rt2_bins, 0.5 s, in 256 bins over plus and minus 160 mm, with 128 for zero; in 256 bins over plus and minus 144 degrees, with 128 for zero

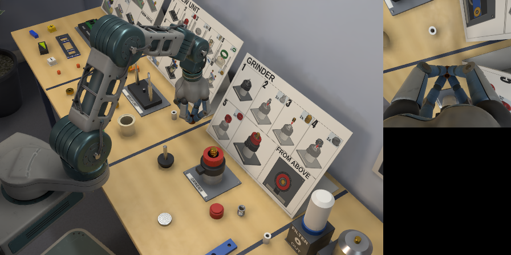R 556 -155 892, -1 0 -100, 18 -98 0, 12, tips 0 -15 156, 15 0 156, 0 16 156, -16 0 156. Base. Camera -221 -796 1845, 54 45 -71, 64 -77 0

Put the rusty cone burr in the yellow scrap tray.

0 203 203 146 128 128 132 255 128 128 128 128 128 128 128 128 128 128 128 128 128 128 128
